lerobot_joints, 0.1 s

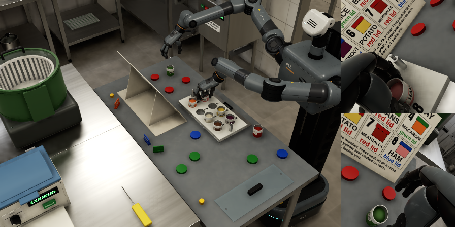R joints 47 118 -60 96 121 -43 -12, 497 -605 143, 0 0 -100, 100 0 0, 70, tips 17 3 124, 28 90 124, 6 90 125, -13 40 67. L joints 104 1 -84 67 -114 66 -104, 456 -292 46, 1 0 -100, -94 34 -1, 37, tips 17 -21 123, 26 -75 124, 6 -74 124, -14 -43 56. Torso joints 582. Base. Camera 1240 1019 1349, -29 -67 -68, -90 43 -3
{"right_j1.pos": 47.3, "right_j2.pos": 118.4, "right_j3.pos": -59.9, "right_j4.pos": 95.5, "right_j5.pos": 121.1, "right_j6.pos": -42.7, "right_j7.pos": -11.5, "right_grip.pos": 73, "right_thumb_x.pos": 17.0, "right_thumb_y.pos": 3.3, "right_thumb_z.pos": 123.8, "right_index_x.pos": 27.5, "right_index_y.pos": 90.1, "right_index_z.pos": 124.3, "right_middle_x.pos": 5.6, "right_middle_y.pos": 89.9, "right_middle_z.pos": 124.6, "right_ring_x.pos": -13.1, "right_ring_y.pos": 40.3, "right_ring_z.pos": 66.7, "left_j1.pos": 103.7, "left_j2.pos": 0.8, "left_j3.pos": -84.3, "left_j4.pos": 66.9, "left_j5.pos": -113.8, "left_j6.pos": 66.5, "left_j7.pos": -104.0, "left_grip.pos": 39, "left_thumb_x.pos": 17.1, "left_thumb_y.pos": -20.6, "left_thumb_z.pos": 123.3, "left_index_x.pos": 26.1, "left_index_y.pos": -74.6, "left_index_z.pos": 124.3, "left_middle_x.pos": 5.6, "left_middle_y.pos": -74.1, "left_middle_z.pos": 124.3, "left_ring_x.pos": -13.6, "left_ring_y.pos": -43.2, "left_ring_z.pos": 56.1, "t1.pos": 581.7, "forward.pos": 0.0, "left.pos": 0.0, "turn_left.pos": 0.0}

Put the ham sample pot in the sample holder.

{"right_j1.pos": 47.3, "right_j2.pos": 118.5, "right_j3.pos": -59.9, "right_j4.pos": 95.6, "right_j5.pos": 121.1, "right_j6.pos": -42.6, "right_j7.pos": -11.5, "right_grip.pos": 73, "right_thumb_x.pos": 17.1, "right_thumb_y.pos": 3.1, "right_thumb_z.pos": 123.8, "right_index_x.pos": 27.6, "right_index_y.pos": 90.1, "right_index_z.pos": 124.3, "right_middle_x.pos": 5.6, "right_middle_y.pos": 90.1, "right_middle_z.pos": 124.6, "right_ring_x.pos": -13.1, "right_ring_y.pos": 40.3, "right_ring_z.pos": 67.5, "left_j1.pos": 103.6, "left_j2.pos": 1.0, "left_j3.pos": -84.5, "left_j4.pos": 67.2, "left_j5.pos": -113.9, "left_j6.pos": 66.4, "left_j7.pos": -103.8, "left_grip.pos": 24, "left_thumb_x.pos": 19.0, "left_thumb_y.pos": -39.3, "left_thumb_z.pos": 119.3, "left_index_x.pos": 25.0, "left_index_y.pos": -65.5, "left_index_z.pos": 122.5, "left_middle_x.pos": 5.6, "left_middle_y.pos": -66.8, "left_middle_z.pos": 122.4, "left_ring_x.pos": -13.4, "left_ring_y.pos": -42.7, "left_ring_z.pos": 56.2, "t1.pos": 581.7, "forward.pos": -0.1, "left.pos": 0.0, "turn_left.pos": 0.0}
